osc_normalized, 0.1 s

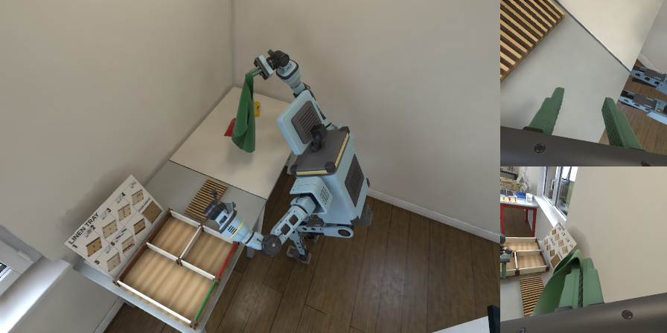R 586 -10 1426, 49 85 -18, 80 -35 49, 2. L 447 458 943, 0 -65 -76, -87 -38 31, 50. Base. Camera 46 1110 2191, 26 -59 -77, -89 -45 4

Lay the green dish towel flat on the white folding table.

[0.000, 0.000, 0.000, 0.000, 0.000, 0.000, 1.00, 0.070, -0.091, 0.018, -0.083, -0.038, -0.080, 0.09, 0.000, 0.000, 0.000]
